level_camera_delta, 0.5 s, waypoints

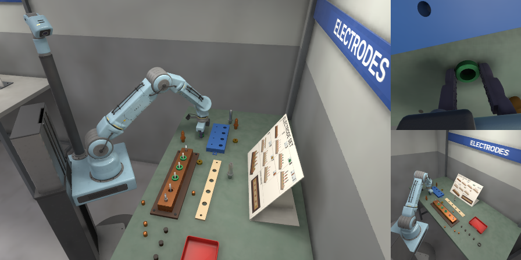R 30 858 1231, 0 100 0, -22 0 -98, 31. Base. Camera 1734, -1 56 83, 100 1 0

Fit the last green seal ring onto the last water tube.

R484453446500500500470 B500500500
